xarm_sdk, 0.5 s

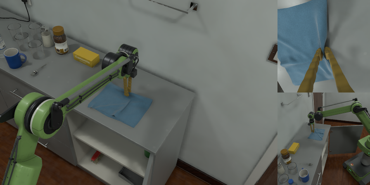R 710 -571 835, 0 0 -100, 71 -70 0, 3. Camera -288 -367 1893, 67 -18 -72, -22 -97 3
arm.set_servo_cartesian([709.5, -570.9, 834.5, -179.7, 0.1, 45.3])
arm.set_gripper_position(29)

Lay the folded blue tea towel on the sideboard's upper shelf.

arm.set_servo_cartesian([669.5, -531.8, 834.3, -180.5, 0.1, 45.2])
arm.set_gripper_position(50)
